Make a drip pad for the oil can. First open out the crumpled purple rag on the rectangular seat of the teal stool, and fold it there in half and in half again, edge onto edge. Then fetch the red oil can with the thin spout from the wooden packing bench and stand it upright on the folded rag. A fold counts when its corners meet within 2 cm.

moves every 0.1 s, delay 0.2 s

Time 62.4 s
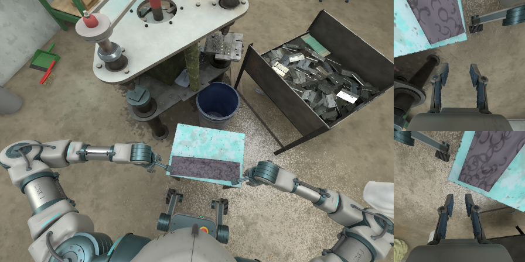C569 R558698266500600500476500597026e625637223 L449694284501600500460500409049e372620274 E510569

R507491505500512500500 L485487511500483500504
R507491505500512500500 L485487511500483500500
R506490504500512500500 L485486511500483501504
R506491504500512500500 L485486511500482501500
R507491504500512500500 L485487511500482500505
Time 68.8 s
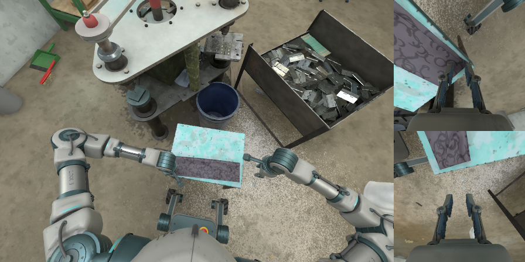C569 R567686273500600499535501594029e628632220 L466710278496600497417495444026e394631288 E510569

hold
hold
L500500500
hold
L499500499
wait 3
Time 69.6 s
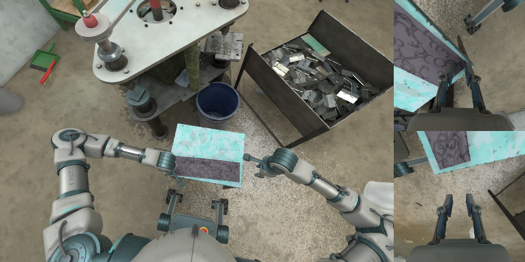C569 R567686273500600499535501594029e628632220 L466711278496600498417495444026e394631288 E510569

hold
L500500499
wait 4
L500500500500500500492
L501500501500500500490
L502500501499500501490
L502500501499500501492
L502500501500500500493
L502500501
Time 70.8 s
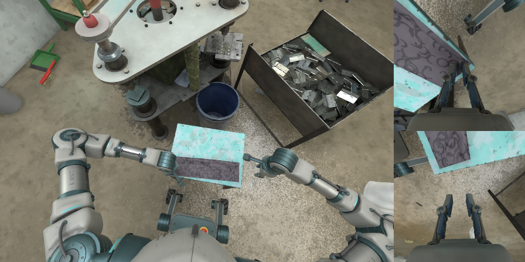C569 R567686273500600499535501594029e628632220 L467711279495600497417495444013e394631289 E510569

L502500501500500500495
L502500501
hold
hold
L500500500
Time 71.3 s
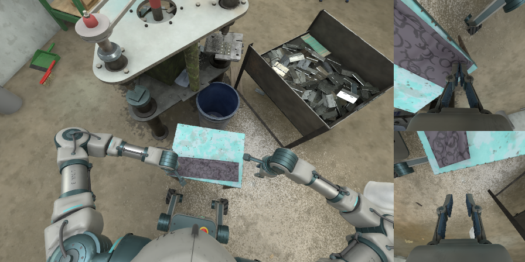C569 R567686273500600500535501594029e628632220 L468711279495600497417494444002e396631290 E510569

hold
L500499500501500499500
L499494498502501497500
L497489496503501495500
L496491492502500496500
L496496490
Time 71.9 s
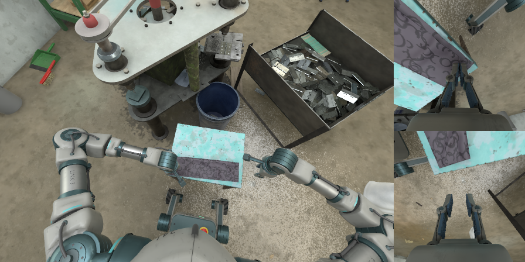C569 R567686273500600499535501594029e628632220 L468709279498600499417497445002e395631289 E510569

L497499493
hold
hold
hold
L502501500500500500512
L504503501501500500538
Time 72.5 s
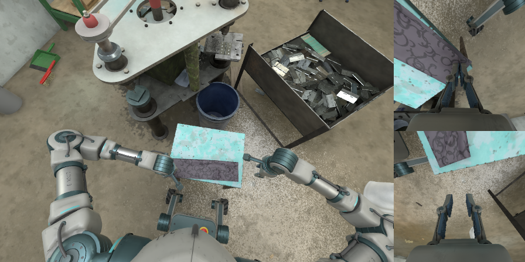C569 R567686273500600499535501594029e628632220 L467708276500600500417500444002e391631287 E510569

L505503503
L505500504
hold
L501498500
hold
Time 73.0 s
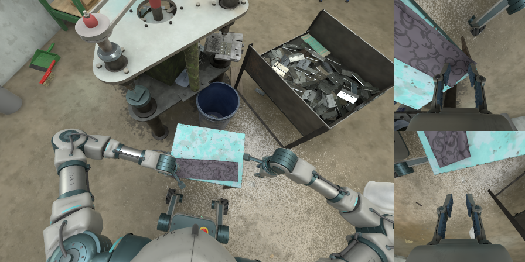C569 R567686273500600499535501594029e628632220 L469709278500600501417500444040e394632288 E510569

hold
L497499497
L493498495499500500500
L491495494
L492492494
L492490494
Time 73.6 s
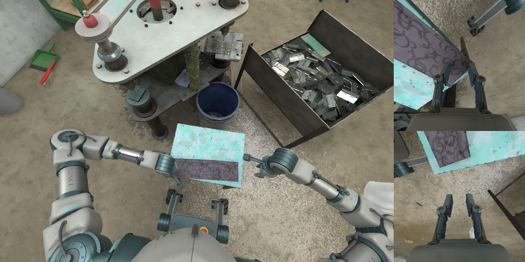C569 R567686273500600499535501594029e628632220 L467709277500600500417500444040e393631288 E510569

L493489495
L495492497
hold
hold
hold
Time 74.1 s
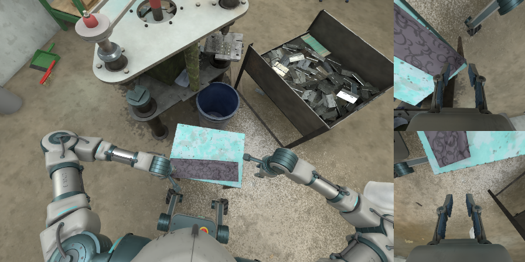C569 R567686273500600499535501594029e628632220 L464705274500600500417500444040e389629286 E510569

L502501501498495502486
L504505503497491503484
L504510502498492503500
L502512500
L500508499
L499502500500500500500
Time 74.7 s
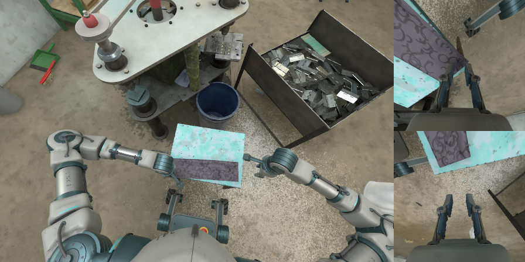C569 R567686273500600499535501594029e628632220 L466708275497600497423495437024e392631287 E510569

hold
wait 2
L500499499
L500500499
hold
L500500500
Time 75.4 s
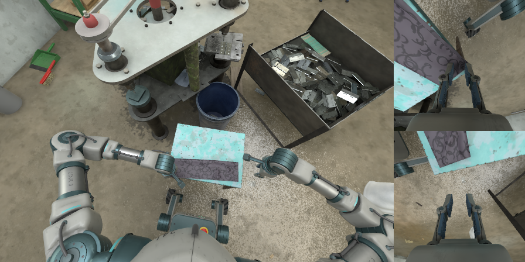C569 R567686273500600499535501594029e628632220 L466710276496600496423495436024e392632287 E510569

hold
hold
L500500500500500500492
L501500500500500500490
L501500501500500500490
L501499501500499500493
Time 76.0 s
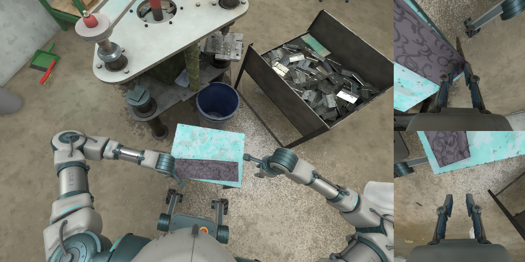C569 R567686273500600499535501594029e628632220 L466711276496600496423495436016e393633287 E510569

L502499501500499500494
L502500501500500500500
L502499502
hold
hold
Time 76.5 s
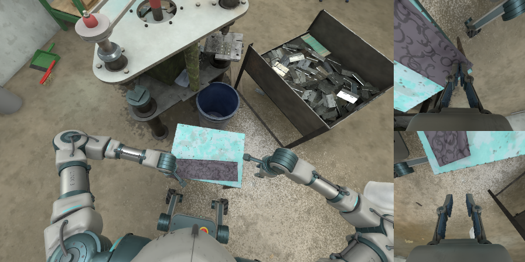C569 R567686273500600499535501594029e628632220 L467711277496600496423495436003e394633288 E510569

L500499500
hold
L500499499
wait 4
L500498500
hold
hold
L499498499
hold
hold
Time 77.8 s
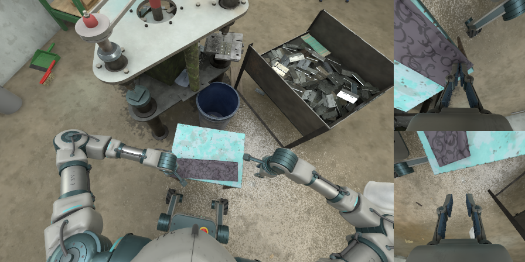C569 R567686273500600499535501594029e628632220 L468711277496600496423495436003e394633288 E510569

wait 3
L500490502500495495500
L500482504500490490500
L499479507499488488500
L500479510498487488500
L502480515497486489500
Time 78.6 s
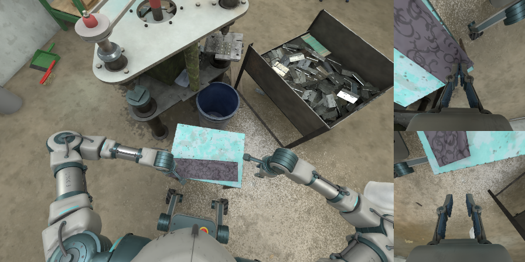C569 R567686273500600499535501594029e628632220 L467707278504600496428500431003e389631285 E510569

L503483519497485489500
L504487521497485491500
L505490521497485495500
L507497522499485502500e512498511
L509503523500485508500
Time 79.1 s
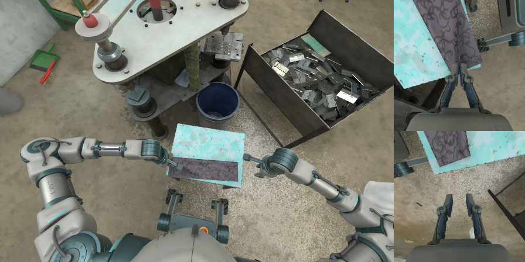C569 R567686273500600499535501594029e628632220 L469698287524597495450508414003e379627279 E510569

L509508523500486511500
L508510523500486511500
L507513521501488510500
L507515518501490509500
L506516516500491507500
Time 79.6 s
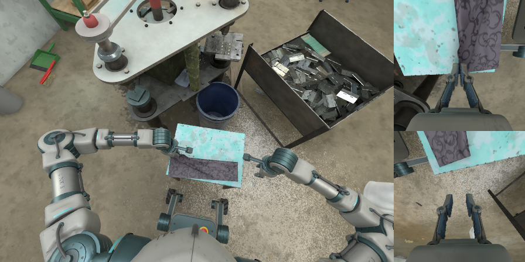C569 R567686273500600499535501594029e628632220 L474700299513599499475502403003e390628287 E510569

L505514515500492506500
L503508509501495504500
L501502502
hold
hold
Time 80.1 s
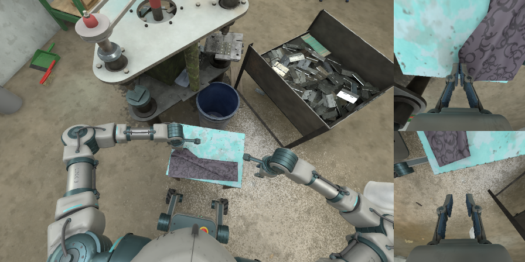C569 R567686273500600499535501594029e628632220 L477708308500600500490500401003e401632292 E510569

L499500499500495500500
L499501500500489500500
L500501500500487500500
L500500500500488500507e502501501
L499500500500491500500
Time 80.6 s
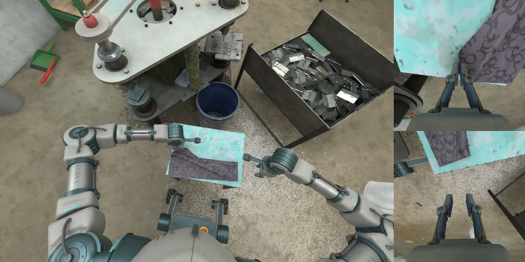C569 R567686273500600499535501594029e628632220 L477709308500600500498500400003e401633292 E510569

L499499500500495500527
hold
hold
hold
hold
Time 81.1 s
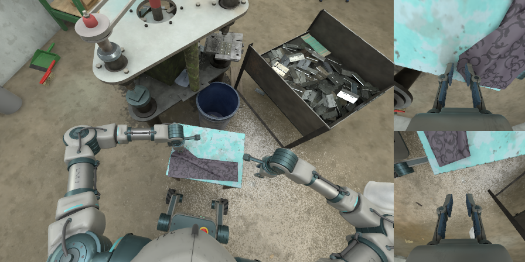C569 R567686273500600499535501594029e628632220 L477709308500600500512500401032e402633292 E510569

hold
L501499502500505499500
L501500505500510499500
L501499506501509500500
L500499505501505500500
L499499505
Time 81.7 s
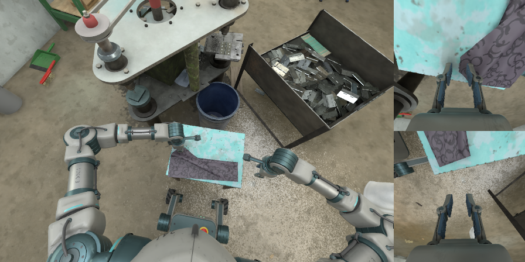C569 R567686273500600499535501594029e628632220 L477710309500600500503500400032e402633292 E510569

L499499506
L500498506
L500498505
L499499505
L499499505
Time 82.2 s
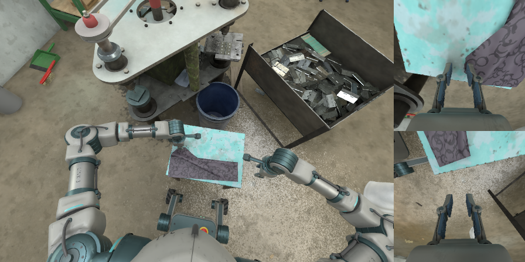C569 R567686273500600499535501594029e628632220 L477710313500600500500500400032e403632292 E510569

L499498503
hold
hold
hold
L500499502
L500499504
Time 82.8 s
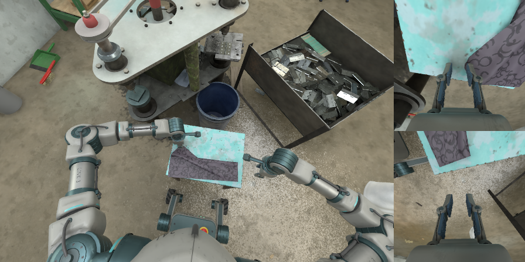C569 R567686273500600499535501594029e628632220 L477709315500600500500500400032e403632293 E510569

L500499505
L499499505500501500500
L499499505
L500498506
L500497506
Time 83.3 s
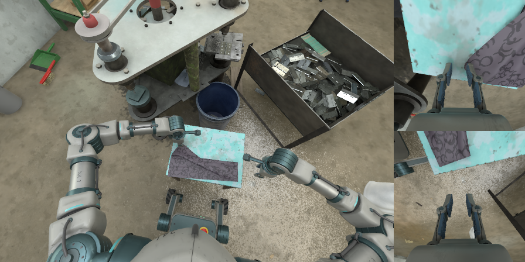C569 R567686273500600499535501594029e628632220 L477710317500600500499500400032e404632293 E510569

L499495504
L499490497
L500486489
L501489483500501500500e499494501
L501495482
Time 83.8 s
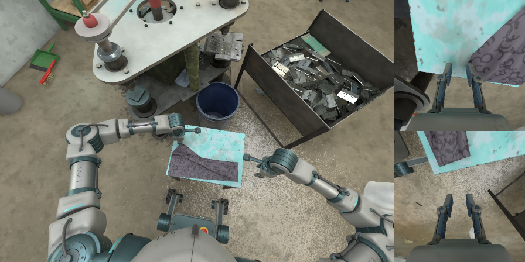C569 R567686273500600499535501594029e628632220 L477707318500600500499500400032e404631293 E510569

L500499488
hold
hold
hold
L500498491499500500476
L500499483499500500468
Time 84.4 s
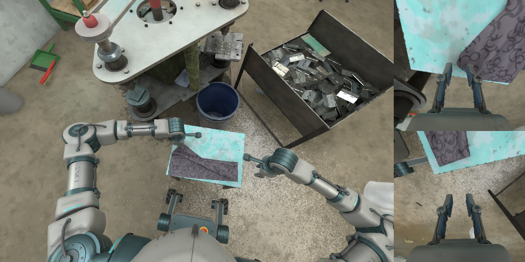C569 R567686273500600499535501594029e628632220 L478706313500600500498500400032e403630293 E510569

L499504486
L499509493
L500508500
L500504504
L499501507
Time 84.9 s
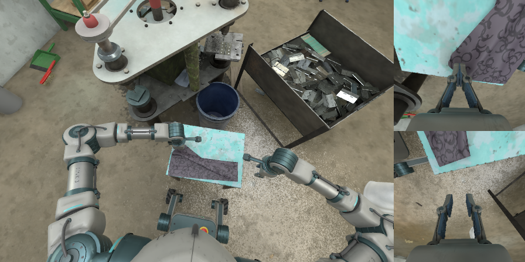C569 R567686273500600499535501594029e628632220 L478708308500600499498499400000e402632292 E510569

L499499507
L499499508
L500499508
L500499508
L500498508501500500500
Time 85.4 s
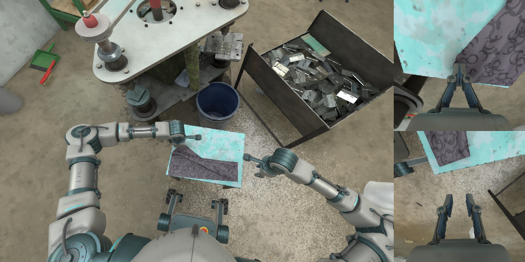C569 R567686273500600499535501594029e628632220 L478709311500600499498499400000e403632293 E510569

L499498507
L499499507
L500499504
hold
hold
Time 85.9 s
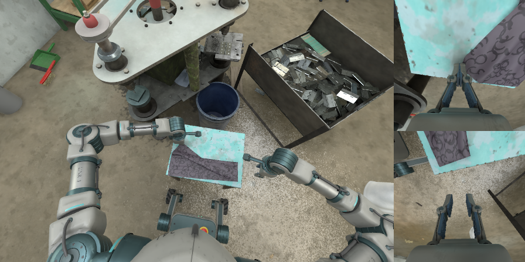C569 R567686273500600499535501594029e628632220 L478710316500600500498500400000e404632293 E510569

hold
L499500500
L499501501
hold
hold
hold
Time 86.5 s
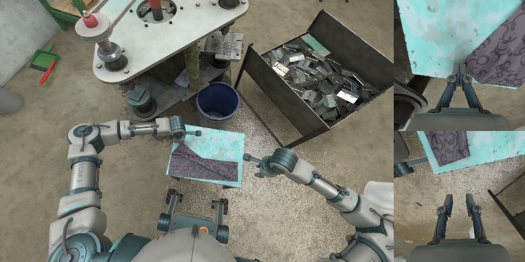C569 R567686273500600499535501594029e628632220 L478710316500600500498500400000e405633293 E510569

hold
L499501500
L499502500
L500502499
hold
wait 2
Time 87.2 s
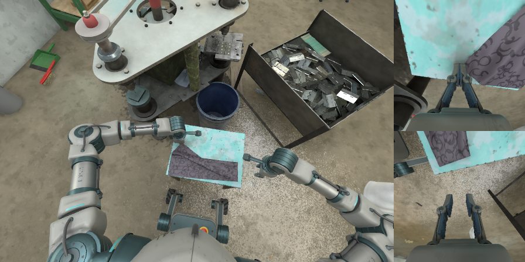C569 R567686273500600499535501594029e628632220 L478711317500600500498500400000e405633293 E510569

L499501499
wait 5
L499494499500500500510
L499489498500500500530
L500487497501500500500
L500489496
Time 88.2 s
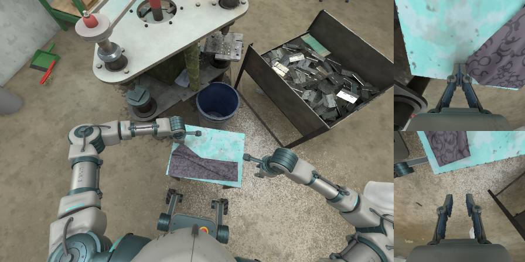C569 R567686273500600499535501594029e628632220 L478711316500600500498500400000e405633293 E510569

L499493497
hold
L499499499
L500499499
hold
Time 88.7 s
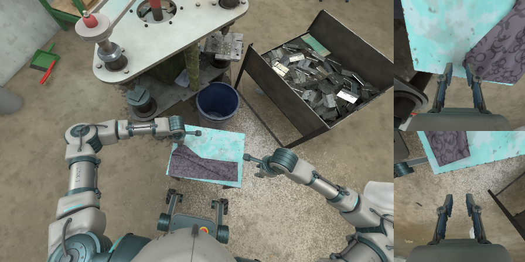C569 R567686273500600499535501594029e628632220 L478707315500600500498500400030e404631293 E510569

hold
L499498491500500500483
L499498482500500500470
L499500480
L500503483
L500506490
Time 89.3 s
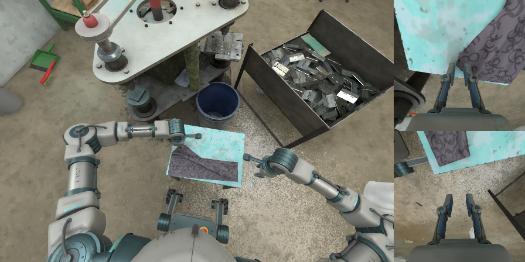C569 R567686273500600499535501594029e628632220 L478707311500600501498501400010e403631293 E510569

L500508497
L500505502
L499501506
L499499507
L500499507
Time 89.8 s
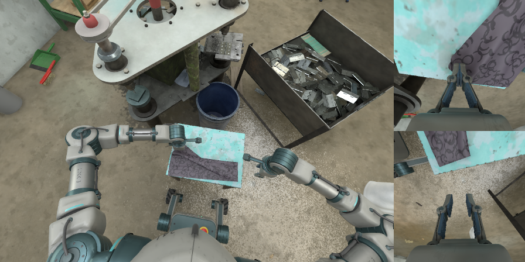C569 R567686273500600499535501594029e628632220 L478710308500600500498500400000e403634292 E510569

L500499507
L499499507
L499498506
L500498506500500500500
L500499504
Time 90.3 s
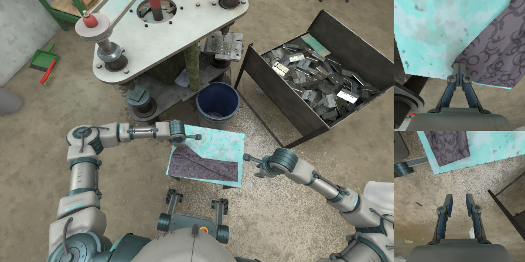C569 R567686273500600499535501594029e628632220 L478710312500600500498500400000e403634292 E510569

hold
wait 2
L499499499
L499500499
L499501499
L500502499
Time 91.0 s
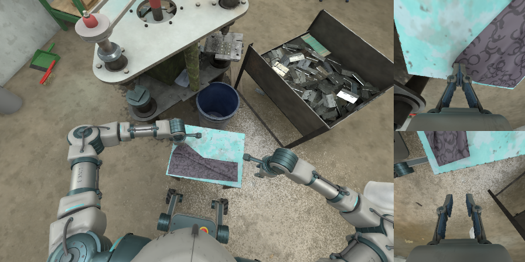C569 R567686273500600499535501594029e628632220 L478710314500600500498500400000e404634292 E510569

hold
hold
L499500500
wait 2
L499498500
L499497501
L500497502
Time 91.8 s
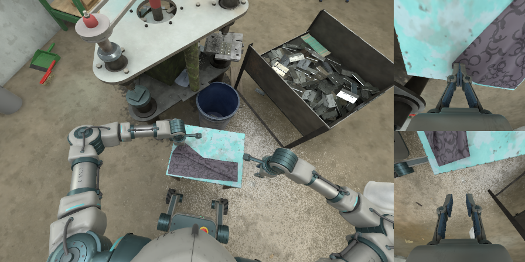C569 R567686273500600499535501594029e628632220 L478711314500600500498500400000e404634293 E510569

L500498504
L499499504
L499499504
hold
hold
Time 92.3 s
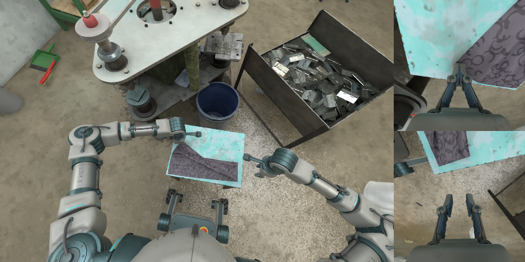C569 R567686273500600499535501594029e628632220 L478711316500600500498500400000e405634293 E510569

L500498500
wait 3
L499499499
L499501499
L499502499
L500502499
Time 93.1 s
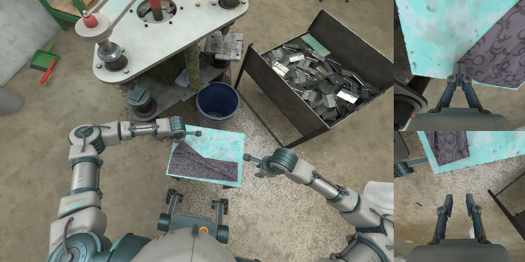C569 R567686273500600499535501594029e628632220 L478711316500600500498500400000e405634293 E510569

L499503499
L499503499
hold
L499502499
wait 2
L499494500500500500510
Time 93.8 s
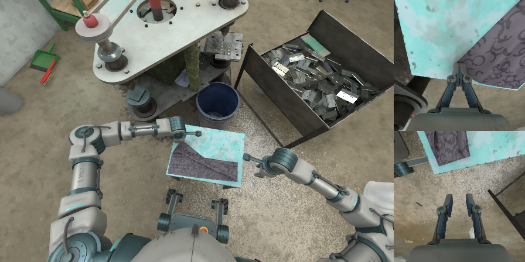C569 R567686273500600499535501594029e628632220 L478711317500600500498500400000e405634293 E510569

L500490500500500500530
L501489503500500499500
L501492504
L500495503
hold
hold
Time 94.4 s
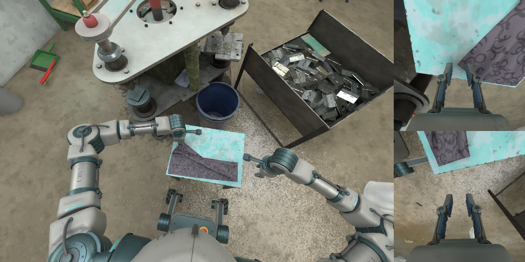C569 R567686273500600500535501594029e628632220 L478708318501600500498500400030e405633293 E510569

hold
L499500498500495500500
L500502498500489500500
L500504498500486500500
L500504498500486500500
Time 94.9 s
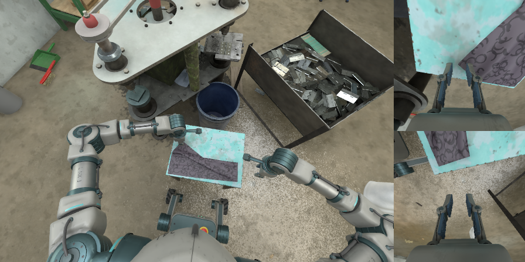C569 R567686273500600500535501594029e628632220 L478708317500600500503500400030e405633293 E510569

L499503497500487500500
L499502498500489500500
L500500499500494500500
L500499499
hold
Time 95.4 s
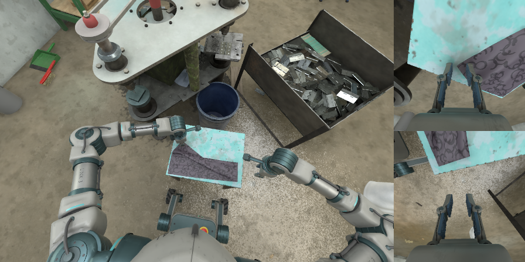C569 R567686273500600499535501594029e628632220 L478710317500600500526500404030e405635292 E510569

hold
L499499499
L499500499
L500501499
L500502500
hold
L499501499
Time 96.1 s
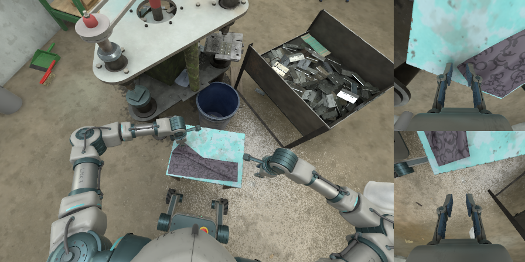C569 R567686273500600499535501594029e628632220 L478711317500600500526500404030e405636292 E510569

hold
hold
L499501498501500501491
L500501497501500501482
L500501496500500500500
L500501496500500500482
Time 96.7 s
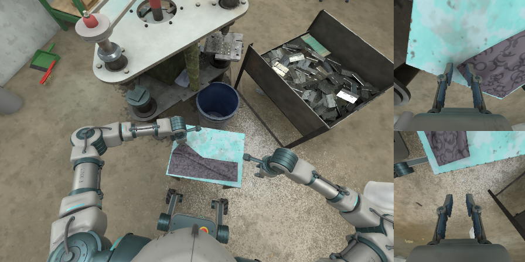C569 R567686273500600499535501594029e628632220 L479711316500600500526500404025e405636292 E510569

L500501495
L500501496
L500500496
L500500496
L499500497
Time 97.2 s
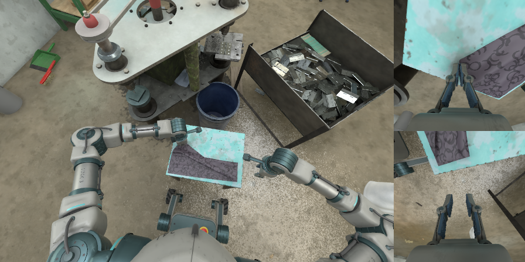C569 R567686273500600500535501594029e628632220 L479711315500600500526500404002e405636292 E510569

hold
hold
hold
L498490494504505498500
L496479490507511496500
L495472488509514495500
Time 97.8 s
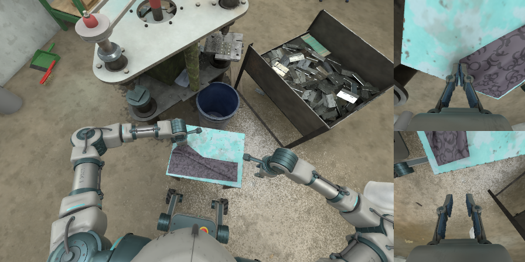C569 R567686273500600500535501594029e628632220 L479711314500600500526500404002e405636292 E510569

L495473486510515495500
L494478484510515496500
L493484482510515496500
L493487480509515495500
L492490479509515495500e478494486
